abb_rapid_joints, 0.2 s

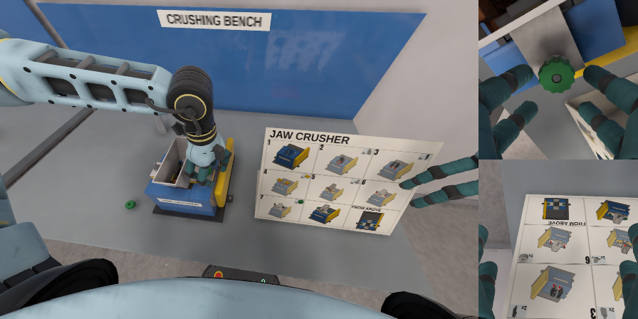R joints 90 99 -56 131 114 -115 -53, 284 -369 271, 0 0 -100, 0 100 0, 112, tips 19 -66 131, 19 66 131, -19 66 131, -19 -66 131. L joints -54 141 68 125 -67 77 49, 351 100 183, 0 0 -100, 87 -49 0, 40, tips 19 28 131, 19 -28 131, -19 -27 131, -19 27 131. Torso joints 629. Camera 127 5 542, 60 5 -79, 9 -100 0
T_ROB_R: MoveAbsJ [90.1,99.1,-56.2,130.8,113.7,-115.0,-53.0], vmax, fine, tool0;
T_ROB_R: g_MoveTo 111.7;
T_ROB_R: Set_thumb [18.6,-65.9,131.1];
T_ROB_R: Set_index [18.6,65.7,131.2];
T_ROB_R: Set_middle [-18.6,65.7,131.2];
T_ROB_R: Set_ring [-18.6,-65.7,131.2];
T_ROB_L: MoveAbsJ [-54.4,141.0,68.3,125.4,-66.5,76.7,49.0], vmax, fine, tool0;
T_ROB_L: g_MoveTo 40.4;
T_ROB_L: Set_thumb [18.5,28.1,130.8];
T_ROB_L: Set_index [18.6,-28.5,131.0];
T_ROB_L: Set_middle [-18.6,-26.7,130.9];
T_ROB_L: Set_ring [-18.6,26.6,130.7];
Set_torso [629.3];

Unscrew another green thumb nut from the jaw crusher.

T_ROB_R: MoveAbsJ [90.1,99.1,-56.3,130.8,113.6,-115.0,-53.0], vmax, fine, tool0;
T_ROB_R: Set_thumb [18.6,-65.8,131.2];
T_ROB_L: MoveAbsJ [-55.5,139.6,69.5,126.4,-67.3,77.3,37.3], vmax, fine, tool0;
T_ROB_L: Set_thumb [18.5,28.0,130.8];
T_ROB_L: Set_index [18.6,-28.9,131.1];
T_ROB_L: Set_middle [-18.6,-27.1,130.7];
T_ROB_L: Set_ring [-18.6,27.4,130.8];
